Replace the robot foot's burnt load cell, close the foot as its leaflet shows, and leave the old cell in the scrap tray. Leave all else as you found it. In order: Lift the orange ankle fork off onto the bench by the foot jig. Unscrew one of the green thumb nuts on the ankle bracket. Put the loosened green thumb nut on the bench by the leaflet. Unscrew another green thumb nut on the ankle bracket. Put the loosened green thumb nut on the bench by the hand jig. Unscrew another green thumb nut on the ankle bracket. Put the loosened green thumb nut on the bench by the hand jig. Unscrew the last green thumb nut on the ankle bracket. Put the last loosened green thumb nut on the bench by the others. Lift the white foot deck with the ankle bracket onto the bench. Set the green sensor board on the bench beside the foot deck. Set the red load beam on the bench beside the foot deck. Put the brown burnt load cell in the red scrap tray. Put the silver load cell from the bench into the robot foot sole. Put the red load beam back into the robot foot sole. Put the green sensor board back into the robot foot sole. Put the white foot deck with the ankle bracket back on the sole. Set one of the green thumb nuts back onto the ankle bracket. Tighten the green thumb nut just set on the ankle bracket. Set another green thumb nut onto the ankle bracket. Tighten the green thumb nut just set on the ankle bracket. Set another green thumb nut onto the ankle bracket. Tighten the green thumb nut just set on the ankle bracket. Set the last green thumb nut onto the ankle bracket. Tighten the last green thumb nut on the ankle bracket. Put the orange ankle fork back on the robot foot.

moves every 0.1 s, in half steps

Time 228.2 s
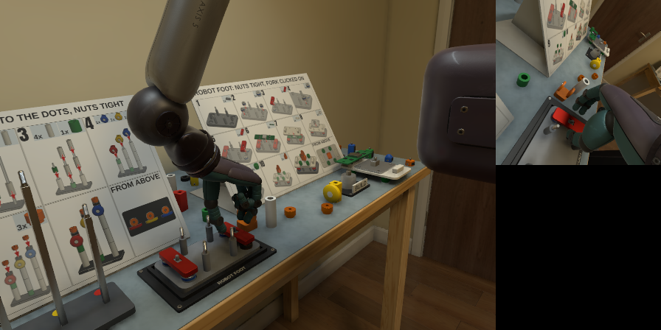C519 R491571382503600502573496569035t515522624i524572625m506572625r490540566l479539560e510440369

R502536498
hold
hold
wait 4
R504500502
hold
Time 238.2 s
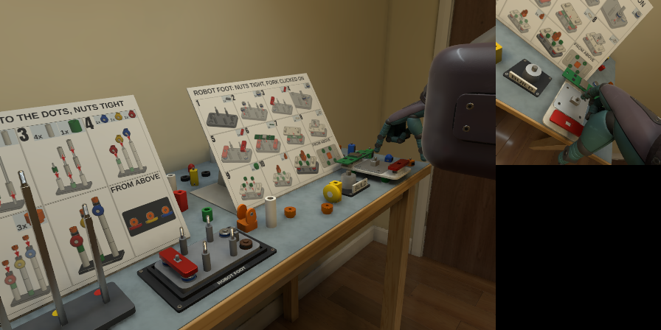C519 R593565454500600501431499573072t515488623i515606623m506543574r490540566l479539559e646464369

R466484472500512500500t500517500i500481498
R435480447500520500500t500516498i500484496
R407482425500524500500t500510492i500487484
R385484407500528502500t501511484i501489485e323328586
R377484397502530502500t501509486i501490489e285344586
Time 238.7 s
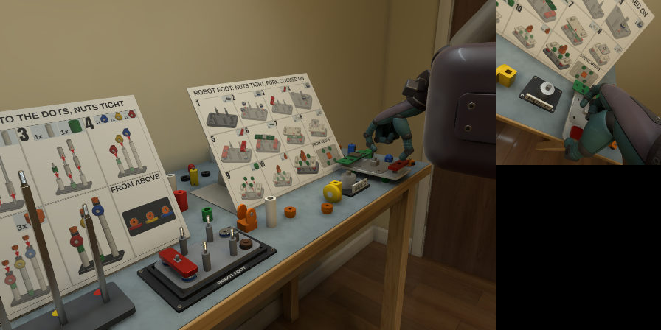C519 R579563443499600501441499581037t516510617i515579611m506543574r490540566l479539559e630442379

R375486395502530502500t501512489i501490496e273380571
R377488395502530500500t500505498i500500499e281418554
R377490393502530498500t500504499i500498499m500500499r500500499l500500499e298448540
R375494391502530498500t500504499i500497500m500501500r500500501l500500501e310470528
R373496391502528498500e318488518
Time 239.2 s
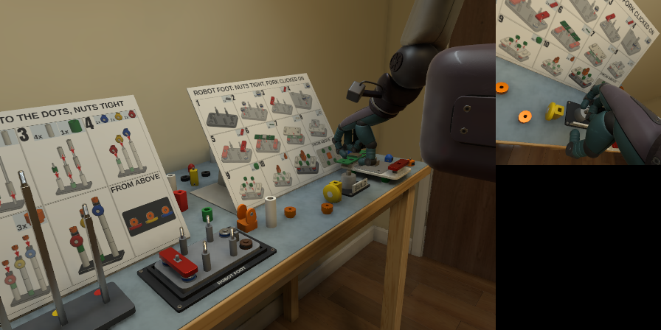C519 R553560423498600502459497591023t516520607i517573607m506543574r490540565l478539559e589425391

R373500389502528498500m500500501r500500501e324502508
R371502389502528498500t501502500i500499500e328510498
R371504387500528498500t500501500i500497499m500500499r500500499l501500499e332518488
R373506387500528498500t500501500i500500499m500500499e338526478
R373508387500528498500t500501499i500497499e344532470
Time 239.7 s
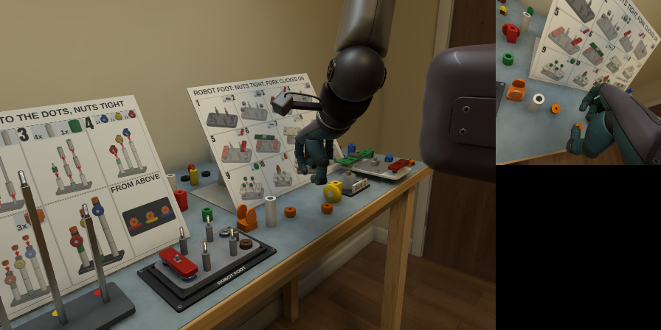C519 R526561401499600504478496597017t517524606i517568607m506544574r490540566l479539559e554427391

R373512389500530500500t501500500i500501500m500500501
R375514391500530500500i500501501l500500501
R387518403500528500500t500500501
R407522415500526500500
R439530441500520500500
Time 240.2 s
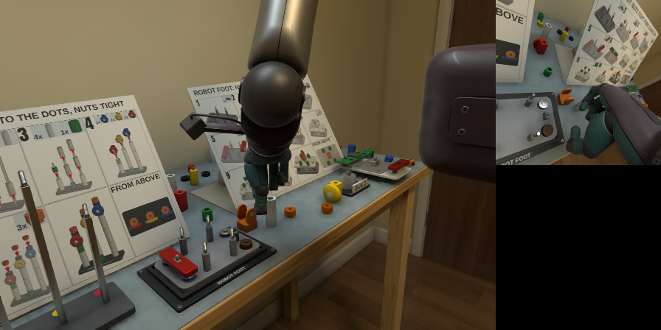C519 R501564382500600504497496600017t517525607i517569608m506544575r490540566l479539560e527435383

R464534466500514500500
R486528486e476538502
hold
hold
hold
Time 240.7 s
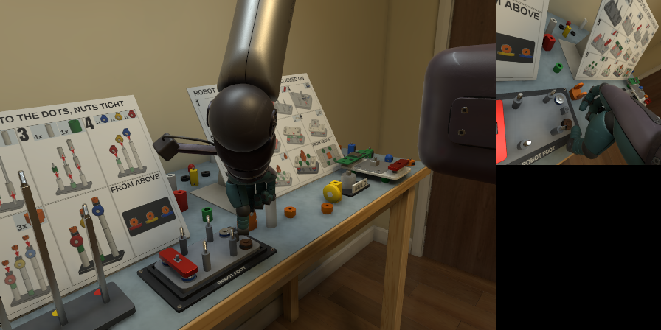C519 R496569377500600504503496600017t517525607i517569608m506544575r490540566l479539560e521442382

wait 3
R506500500
hold
hold
R504498500
hold
hold
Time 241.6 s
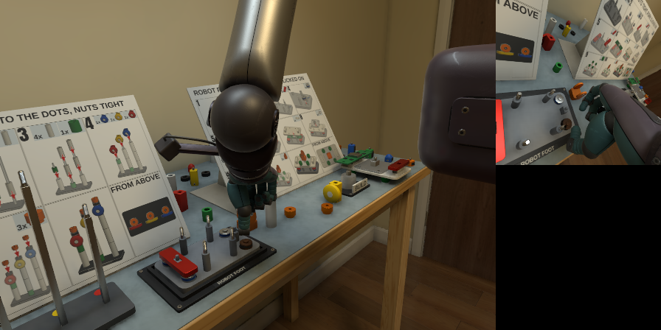C519 R497569377500600504503496600017t517525607i517569608m506544575r490540566l479539560e521442383

R504514500
R504528500
R504542500
R502546500
R502544502
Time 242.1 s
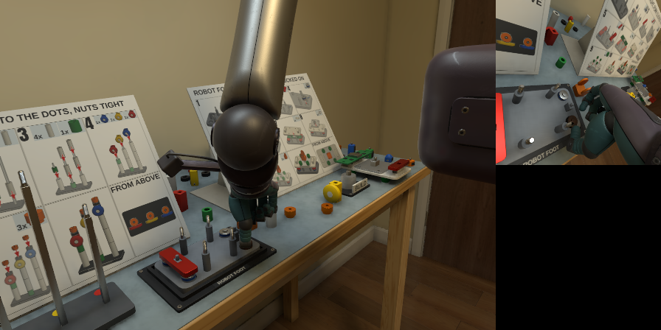C519 R497576377500600504503496600017t517525607i517569608m506544575r490540566l479539560e519447383

R504538500
R504526500
hold
hold
R502500500
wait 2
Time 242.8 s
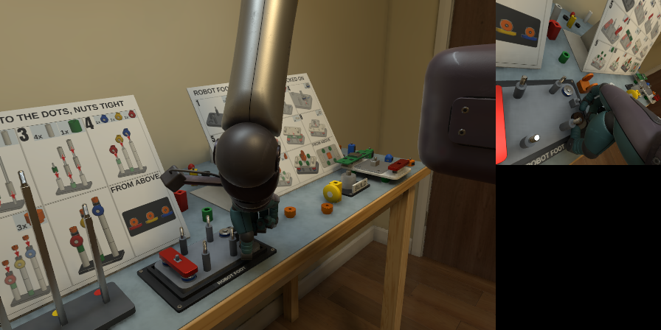C519 R497580377500600504503496600017t517525607i517569608m506544575r490540566l479539560e517452384

Rt500505500i500495500
hold
Rt501505500i501495500
Ri501495500
Ri501495500
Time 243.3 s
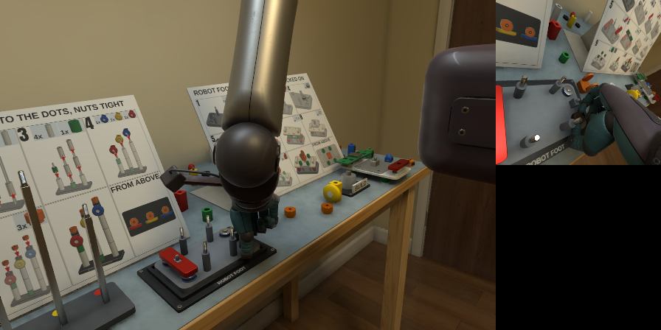C519 R497580377500600504503496600009t518530607i518563608m506544575r490540566l479539560e517452384

Rt500497499i500499499
Rt500500498i500498498m500500498r500500499l500500499
Rt500503497i501496497m500500497r500500497l500500497
R502498500t500505498i501495498l501500497
R502494500t500505499i501494498m500500497r500500497
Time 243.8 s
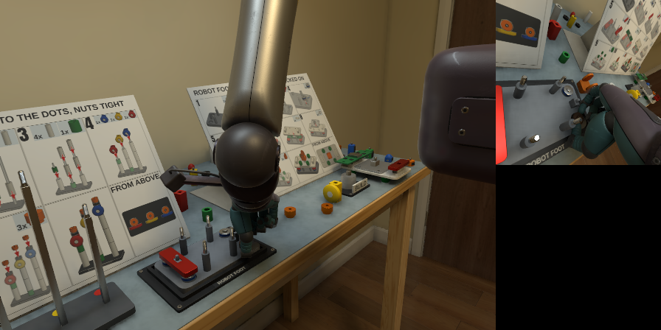C519 R497580377500600504503496600008t518530606i518562607m506544572r490540563l479539557e517452384

R502490500t500505499m500500497r500500497l501501497
R502486500i501493497m500500497
R502484500i501493497m500500497r500500497
R502480500t500505497m500500497r500500497l500500498
R504482500
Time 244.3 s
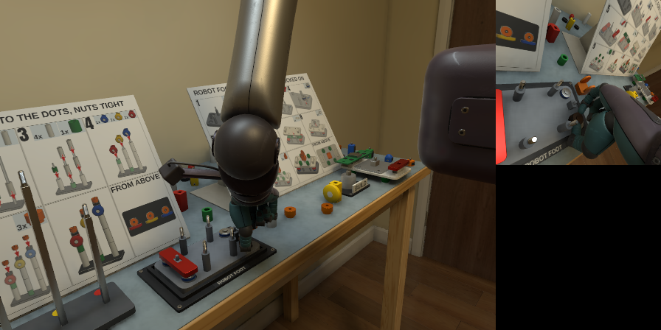C519 R497577377500600504503496600008t518530607i518562608m506544567r491540559l479540554e518450383

R504486500m500500497r500501498l500500498
hold
Rm500500497r499501499l500501498
hold
Rm500501498r499501499
R502496500
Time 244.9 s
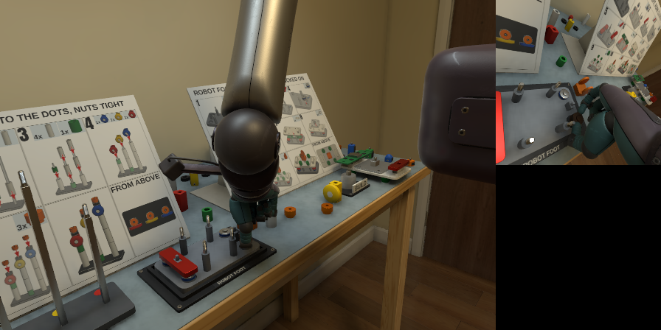C519 R497576377500600504503496600008t518530607i518562608m506544563r490541557l478541551e519448383

R502484500
R502470500r500502499l500501500
R502458498
R502450496e522456496
R498438488498494500500e526446492
